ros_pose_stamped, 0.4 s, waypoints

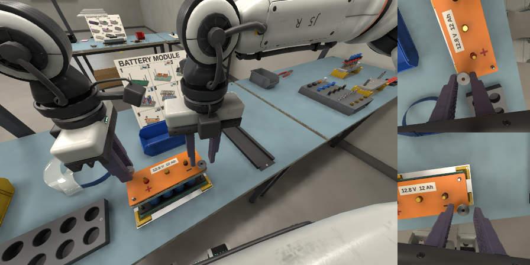R 327 -84 141, 0 0 -100, -7 -100 0, 38. L 349 100 135, 0 0 -100, -100 -4 0, 24. Base. Camera 148 -23 426, 68 -20 -71, -28 -96 0
right_pose: {position: {x: 0.3268, y: -0.0838, z: 0.1414}, orientation: {x: -0.999, y: 0.035, z: 0.000, w: 0.000}}
right_gripper: {position: 0.0376}
left_pose: {position: {x: 0.3489, y: 0.0999, z: 0.1351}, orientation: {x: -0.720, y: 0.694, z: 0.003, w: 0.001}}
left_gripper: {position: 0.0235}
base: {forward: 0.0000, left: 0.0000, turn_left: 0.000}

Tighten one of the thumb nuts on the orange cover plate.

right_pose: {position: {x: 0.3246, y: -0.0812, z: 0.1262}, orientation: {x: -0.999, y: 0.035, z: 0.000, w: 0.000}}
left_pose: {position: {x: 0.3481, y: 0.1056, z: 0.1231}, orientation: {x: -0.720, y: 0.694, z: 0.003, w: 0.000}}
left_gripper: {position: 0.0140}
base: {forward: -0.0001, left: 0.0001, turn_left: 0.000}
